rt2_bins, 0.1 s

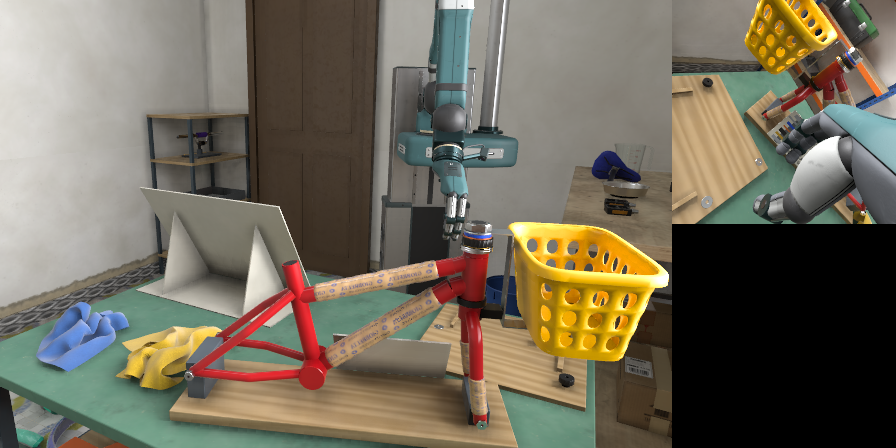R 484 -66 974, -4 -6 -100, 99 -10 -4, 50, tips 15 14 124, 21 79 125, 4 79 125. Base. Camera 1439 -322 1234, -97 2 -26, 2 100 2

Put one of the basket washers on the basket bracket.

0 126 127 110 131 125 122 122 128 128 128 128 128 128 128 128 128 128 128 128
